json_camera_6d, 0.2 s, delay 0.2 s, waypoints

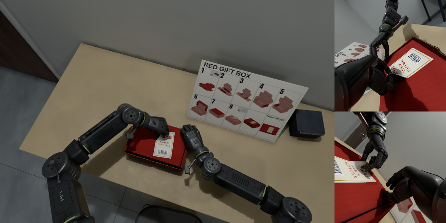R 71 94 976, -26 -21 94, -33 -90 -29, 12, tips 12 28 103, 18 53 105, 3 53 105, -10 54 102, -23 55 92. L -21 97 984, 20 41 89, -97 -6 25, 0, tips 15 -33 91, 16 -44 93, 5 -37 62, -8 -34 56, -18 -32 50. Base. Camera 1027, 0 -39 -92
{"right": {"position": [0.071, 0.094, 0.976], "rotation": [-0.910, 0.382, -0.162, -0.328, -0.901, -0.285], "gripper": 0.012, "thumb": [0.012, 0.028, 0.103], "index": [0.018, 0.053, 0.105], "middle": [0.003, 0.053, 0.105], "ring": [-0.010, 0.054, 0.102], "little": [-0.023, 0.055, 0.092]}, "left": {"position": [-0.021, 0.097, 0.984], "rotation": [-0.152, 0.909, -0.387, -0.967, -0.056, 0.249], "gripper": 0.000, "thumb": [0.015, -0.033, 0.091], "index": [0.016, -0.044, 0.093], "middle": [0.005, -0.037, 0.062], "ring": [-0.008, -0.034, 0.056], "little": [-0.018, -0.032, 0.050]}, "base": [0.000, 0.000, 0.000]}

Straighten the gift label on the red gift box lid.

{"right": {"position": [0.071, 0.098, 0.987], "rotation": [-0.914, 0.372, -0.162, -0.319, -0.906, -0.279], "gripper": 0.044, "thumb": [0.016, -0.004, 0.105], "index": [0.018, 0.053, 0.105], "middle": [0.003, 0.052, 0.105], "ring": [-0.010, 0.053, 0.102], "little": [-0.023, 0.054, 0.092]}, "left": {"position": [-0.021, 0.096, 0.985], "rotation": [-0.152, 0.908, -0.391, -0.969, -0.058, 0.242], "gripper": 0.001, "thumb": [0.017, -0.045, 0.083], "index": [0.019, -0.031, 0.084], "middle": [0.005, -0.037, 0.058], "ring": [-0.008, -0.034, 0.053], "little": [-0.017, -0.033, 0.048]}, "base": [0.000, 0.000, -0.001]}
